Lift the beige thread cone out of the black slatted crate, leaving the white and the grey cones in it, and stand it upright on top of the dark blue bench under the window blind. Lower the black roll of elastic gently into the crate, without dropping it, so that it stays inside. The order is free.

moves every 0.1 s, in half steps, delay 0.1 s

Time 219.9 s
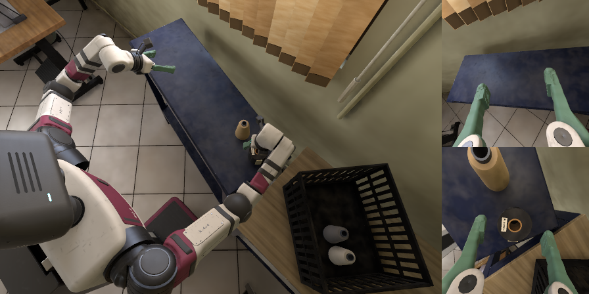C569 R535726337502598521600500490100e508680271 L440685413553565555572500431100e358670366

R499540498
R499532498
R500524500
R500518500
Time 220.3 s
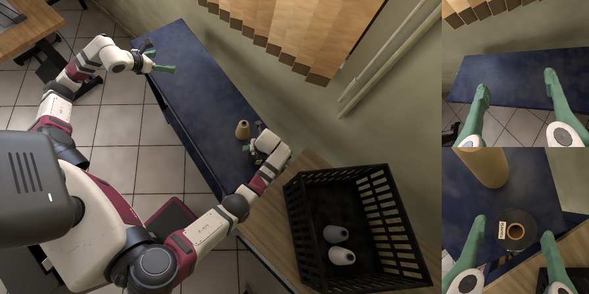C569 R535734337502598521600500490100e507682271 L441685413553565555572500431100e358670366

R500510500
hold
hold
R500498500500500500470
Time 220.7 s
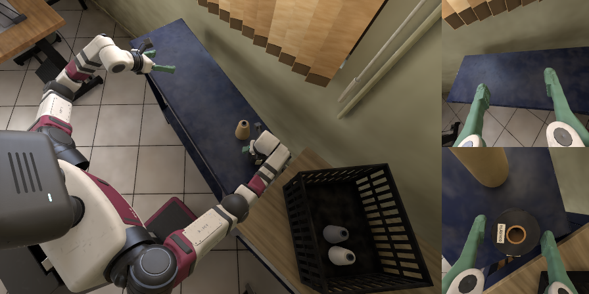C569 R535736337502598522600500490100e507682271 L441685413553565555572500431100e358670366

hold
hold
hold
hold
hold
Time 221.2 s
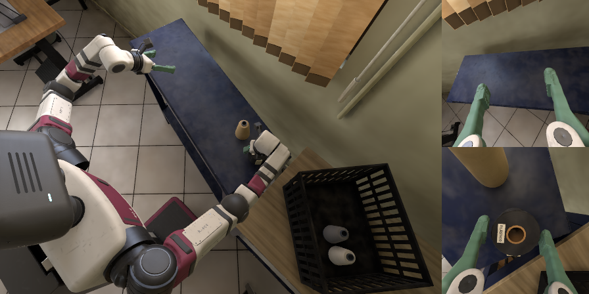C569 R535736337502598522600500490083e507682271 L441685413553565555572500431100e358670366

hold
hold
hold
hold
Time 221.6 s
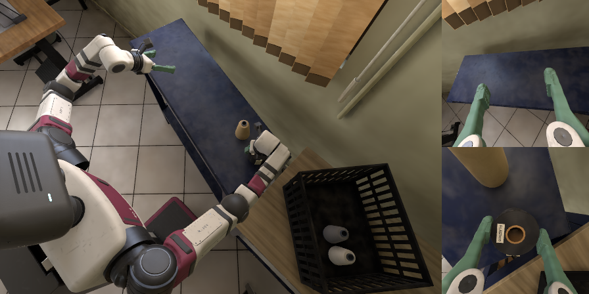C569 R535736337502598522600500490079e507682271 L441685413553565555572500431100e358670366

R499496498
R501480497
R503458498502502499500
R508438494509508499500
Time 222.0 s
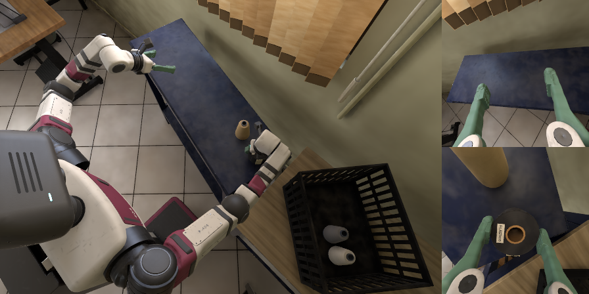C569 R536731337503597522599500489079e507682270 L441685413553565555572500431100e358670366

R515426490513514498500
R518432488516516499500
R517446489518516498500
R512472492511510498500
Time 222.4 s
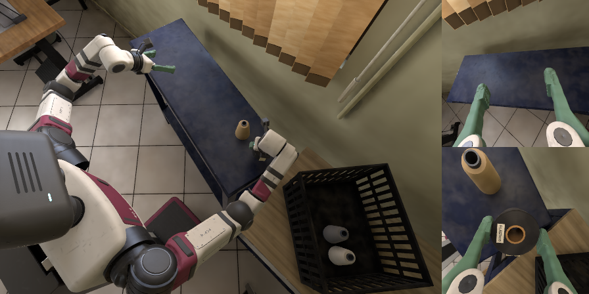C569 R539717334507594533598500478079e511684264 L441685413553565555572500431100e358670366

R503492498
hold
hold
hold
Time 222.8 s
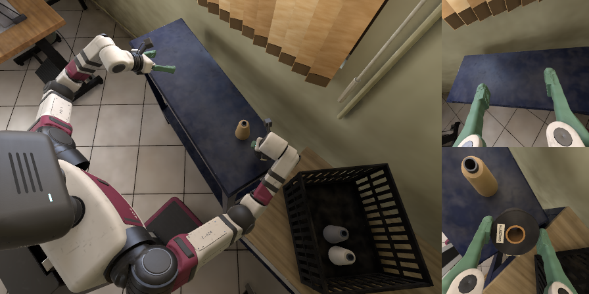C569 R540716334508594534597500477079e511684263 L441685413553565555572500431100e358670366

hold
hold
R499498498
R499498498
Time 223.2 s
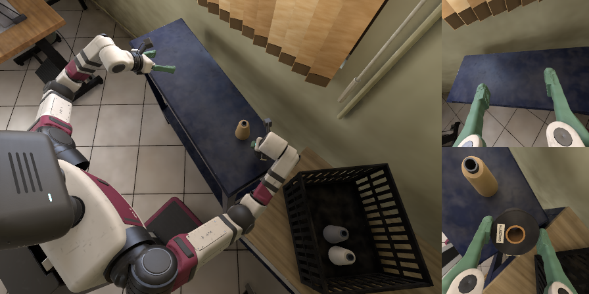C569 R539716334508594534597500477079e511684263 L441685413553565555572500431100e358670366

hold
hold
R507484496506506498500
R515466490512514497500
R522454486518520495500
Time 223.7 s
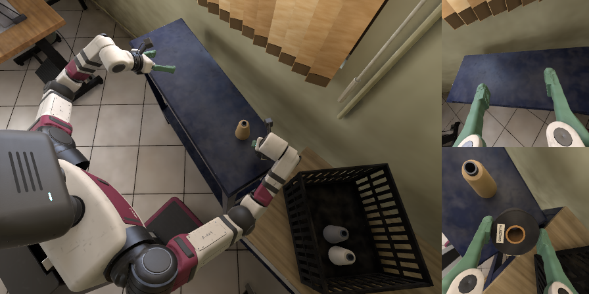C569 R541712333511592538596500472079e512684261 L441685413553565555572500431100e358670366

R527444482522522493500
R529434483521524491500
R532430483521524491500
R534424482519526489500
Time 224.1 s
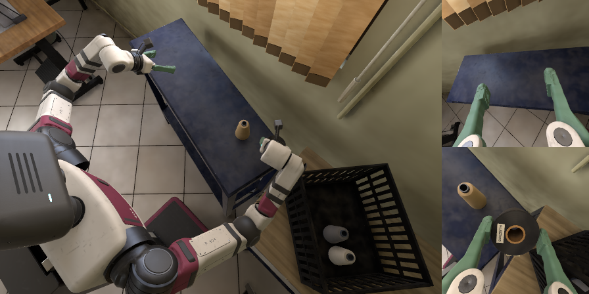C569 R548699329525584549589500455079e516683254 L441685413553565555572500431100e358670366

R535420481518526488500
R538418477518528488500
R539418469515530490500
R543420459511532491500
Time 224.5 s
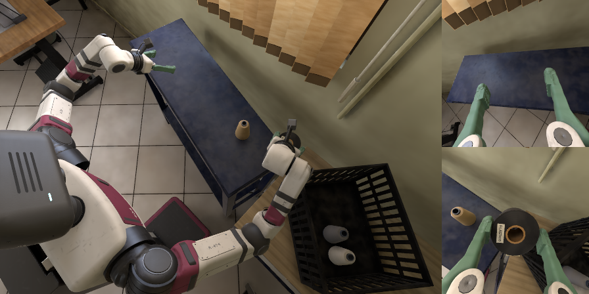C569 R556681324542574552577500437079e522677249 L441685413553565555572500431100e358670366

R547424452506532491500
R550436445504534495500
R549448436500536500500
R547464433497534502500
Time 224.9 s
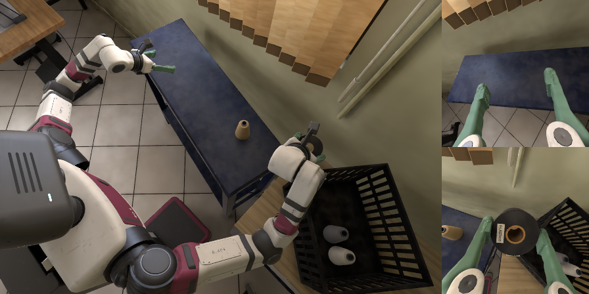C569 R567666312557571541558500419079e528667244 L441685413553565555572500431100e358670366

R543476431494534506500
R538490431495534511500
R538502434493532512500
R533514437493532514500
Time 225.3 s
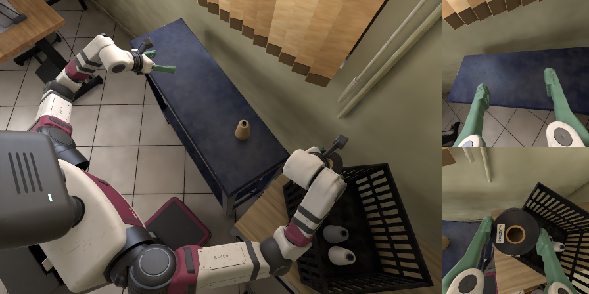C569 R576664297560576523536500407079e530660239 L441685413553565555572500431100e358670366

R529524442494530516500
R527534446495530518500
R523540451495530518500
R519544456498528518500
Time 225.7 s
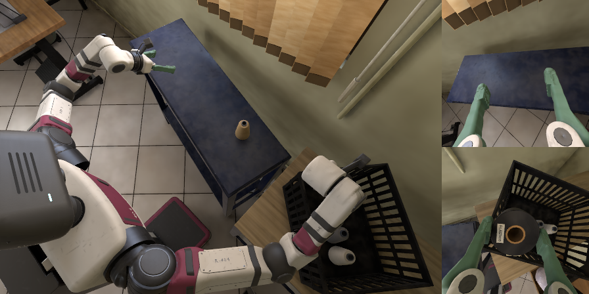C569 R582671285552585507513500401079e531658237 L441685413553565555572500431100e358670366

R518548462499528520500
R516550466499528520500
R513552472501528519500
R512554478502528518500
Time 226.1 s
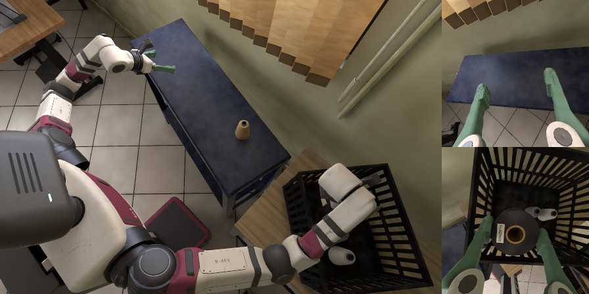C569 R586683277539592497491500400079e531659237 L441685413553565555572500431100e358670366

R511556481503528519500
R509560484503526519500
R508562487504524517500
R507560493504518509500
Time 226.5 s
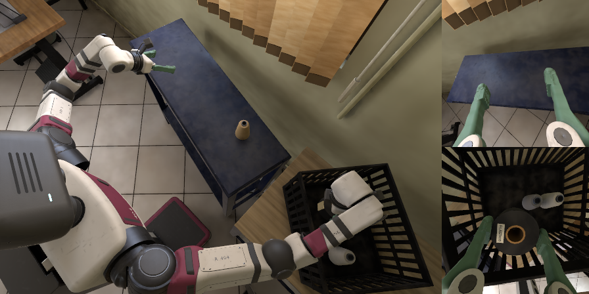C569 R588696273523597492471499404079e531658240 L441685413553565555572500431100e358670366

R503554498503510505500
R501532497
R499508498500502500500
hold
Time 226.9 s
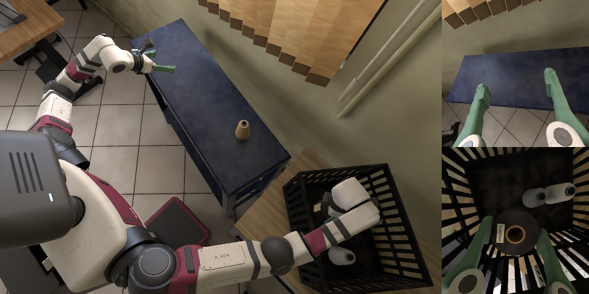C569 R589704273520598493466500406079e530660241 L441685413553565555572500431100e358670366

hold
hold
hold
R500520500
R500542500
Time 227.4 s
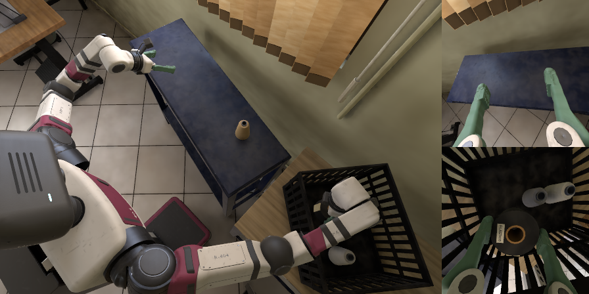C569 R589704273520598493466500406079e530660241 L441685413553565555572500431100e358670366

R500560500
R500570500
R500570500
R500566500
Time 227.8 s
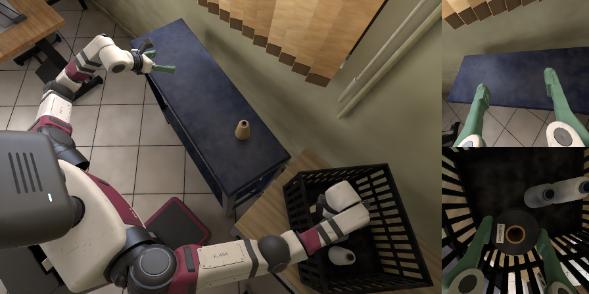C569 R589719273520598492466499406079e528665243 L441685413553565555572500431100e358670366

R499558498
R498548501
R500540500
R500532500
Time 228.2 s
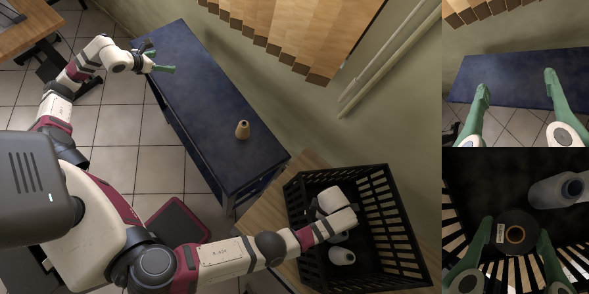C569 R589731273520598492466500406079e527666246 L441685413553565555572500431100e358670366

R500524500
R500516500
hold
hold
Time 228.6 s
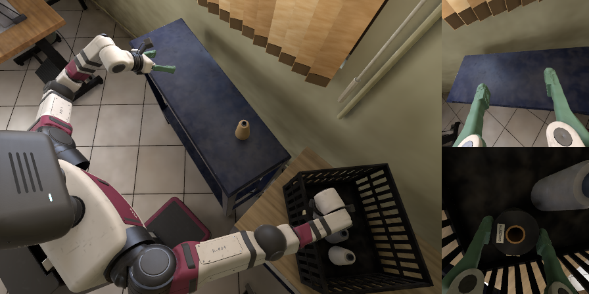C569 R589736273520598493466500406079e528665248 L441685413553565555572500431100e358670366

hold
hold
hold
R500502500500500500521
hold
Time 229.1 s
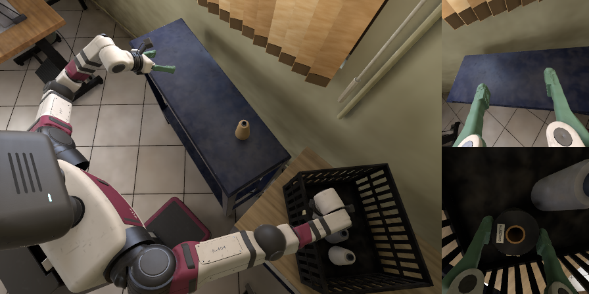C569 R589736273521598493466500406079e528665248 L440685413553565555572500431100e358670366

hold
hold
hold
hold
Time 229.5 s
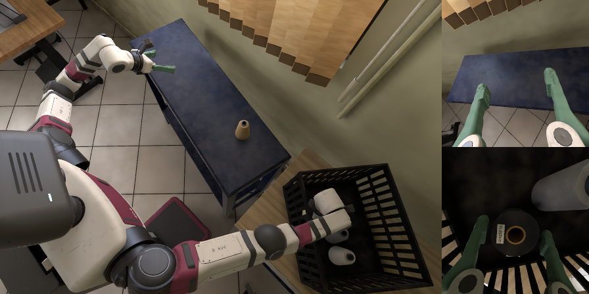C569 R589737273520598493466500406100e528665248 L441685413553565555572500431100e358670366

hold
hold
R501488502
R501470502
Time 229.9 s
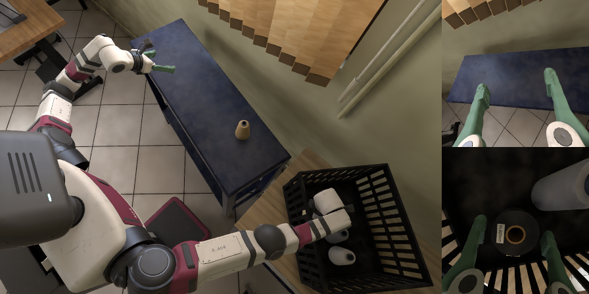C569 R589735273521598493466500406100e528665248 L440685413553565555572500431100e358670366

R503448498500498500500
R508430497499496498500
R514418500498494494500
R523410502496488491500
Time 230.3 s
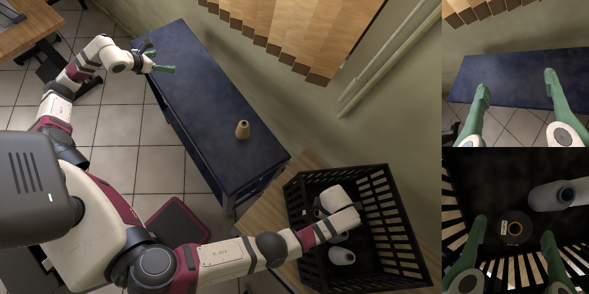C569 R591721273523597493469500405100e528665243 L441685413553565555572500431100e358670366

R521406506494482484500
R509402506494480477500
R491408504495480474500
R478412503495480474500
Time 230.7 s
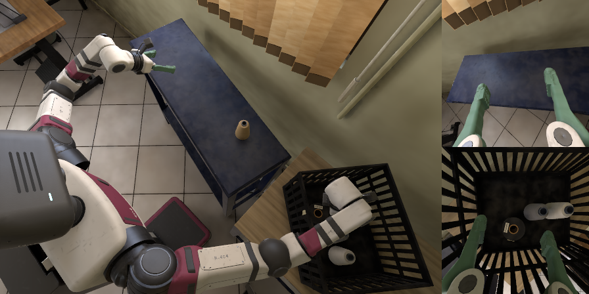C569 R593700275540592494483501401100e529665237 L441685413553565555572500431100e358670366

R475418502497480473500
R474422505497480473500
R476424507497480473500
R477424508499478474500
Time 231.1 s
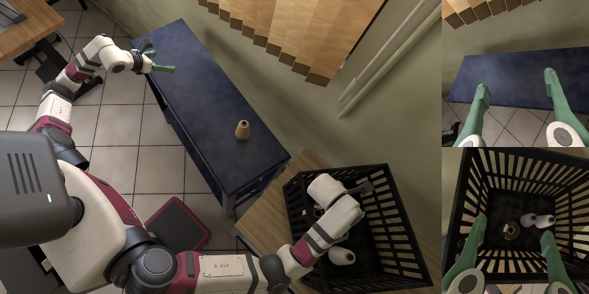C569 R587681275559581499499500400100e529665229 L440685413553565555572500431100e358670366

R476428507501480476500
R476430507501482476500
R478442507503482479500
R482462505503486483500
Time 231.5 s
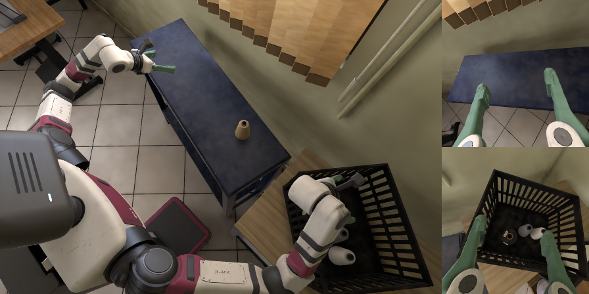C569 R582666277572568510514500401100e530661222 L440685413553565555572500431100e358670366

R489482502502492489500
R497494502501496494500
hold
hold
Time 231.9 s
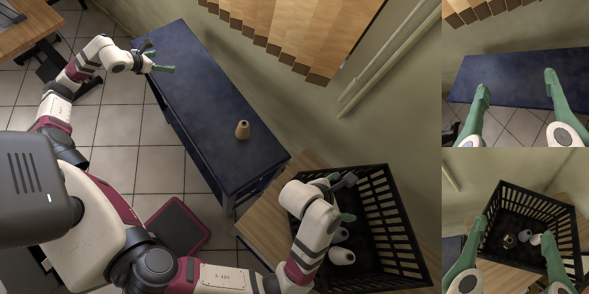C569 R580664277575564514518500402100e530661220 L441685413553565555572500431100e358670366

hold
hold
hold
hold
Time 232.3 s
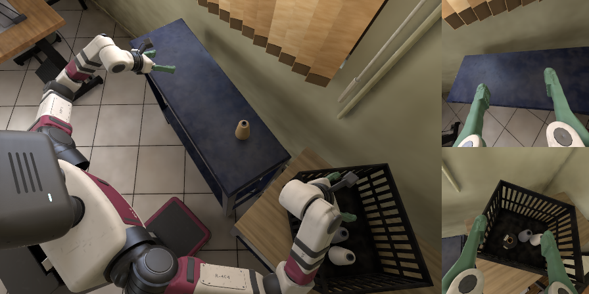C569 R580664277575564514518500402100e530661220 L440685413553565555572500431100e358670366

hold
hold
hold
hold
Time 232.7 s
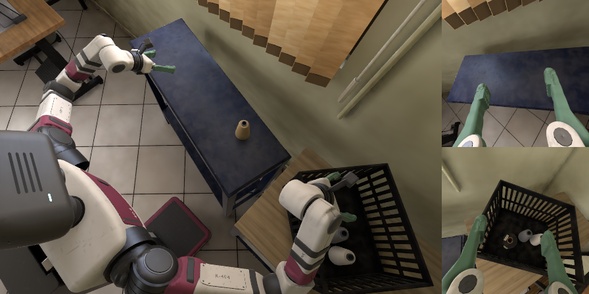C569 R580664277575564514518500402100e530661220 L441685413553565555572500431100e358670366

done
